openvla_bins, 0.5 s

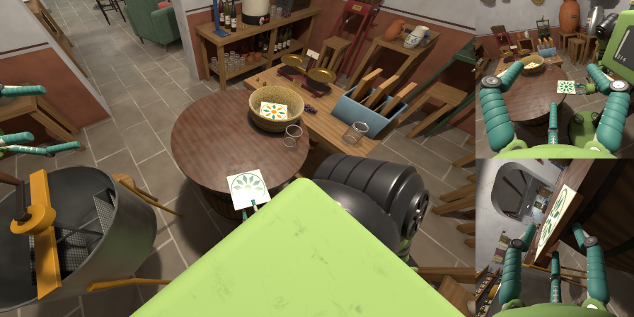R 55 175 599, -26 -81 53, 83 9 54, 65. L -305 -57 270, 93 -25 28, 36 46 -81, 102. Camera 596, 0 -55 -83

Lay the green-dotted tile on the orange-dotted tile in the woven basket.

126 122 132 128 128 128 163 128 128 128 128 128 128 255
